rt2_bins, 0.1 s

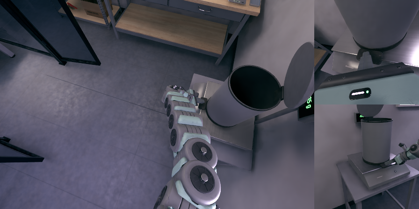R 602 -384 137, -5 -79 -61, -100 6 0, 0. Base. Camera 277 -10 1029, 37 -6 -93, -17 -99 0

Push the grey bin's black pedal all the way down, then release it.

0 128 128 128 128 128 128 255 128 128 128
